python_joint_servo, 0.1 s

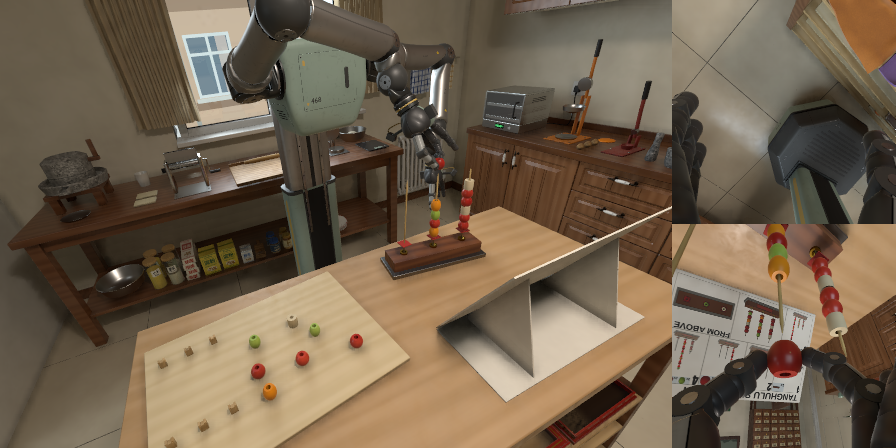R joints 112 7 -103 116 -70 -17 87, 500 77 1149, 51 20 -84, -37 93 0, 24, tips 0 -22 145, 23 94 136, 0 20 146, -23 87 140. L joints 58 93 -128 122 -12 -30 -146, 207 441 810, 17 2 -99, 49 -87 7, 126, tips 0 76 145, 23 -74 147, 0 -74 147, -23 -74 147. Torso joints 856. Base. Camera 1011 -546 1431, -75 44 -50, 55 83 -9
right.servo_j([1.961, 0.130, -1.789, 2.029, -1.224, -0.303, 1.524])
right.gripper.move(0.024)
right.move_thumb(0.000, -0.022, 0.145)
right.move_index(0.023, 0.094, 0.136)
right.move_middle(0.000, 0.020, 0.146)
right.move_ring(-0.023, 0.087, 0.140)
left.servo_j([1.018, 1.624, -2.240, 2.126, -0.207, -0.528, -2.552])
left.gripper.move(0.126)
left.move_thumb(0.000, 0.076, 0.145)
left.move_index(0.023, -0.074, 0.147)
left.move_middle(0.000, -0.074, 0.147)
left.move_ring(-0.023, -0.074, 0.147)
torso.move(0.856)
base.move(0.000, 0.000, 0.000)

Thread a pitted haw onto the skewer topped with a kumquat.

right.servo_j([1.935, 0.124, -1.810, 2.026, -1.212, -0.337, 1.521])
right.gripper.move(0.009)
right.move_thumb(0.000, -0.018, 0.144)
right.move_index(0.023, 0.094, 0.137)
right.move_middle(0.000, 0.015, 0.145)
right.move_ring(-0.023, 0.086, 0.141)
